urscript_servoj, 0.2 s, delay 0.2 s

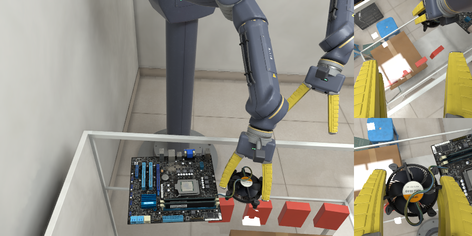R joints 97 -24 132 57 27 41 29, 837 -276 31, 35 -39 -85, -75 -67 0, 89. L joints 103 11 -121 65 141 -37 165, 799 -61 149, 33 -57 -75, -86 -50 0, 110. Camera 1157 -669 747, -63 36 -69, 48 88 2
servoj([1.6957, -0.4102, 2.2966, 0.9885, 0.4785, 0.7229, 0.5109]) # right
rq_move(48) # right
servoj([1.7989, 0.1849, -2.1121, 1.1363, 2.4588, -0.6385, 2.8808]) # left
rq_move(0) # left

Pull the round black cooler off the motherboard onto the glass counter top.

servoj([1.6885, -0.4088, 2.2968, 0.9869, 0.4830, 0.7137, 0.5135]) # right
rq_move(72) # right
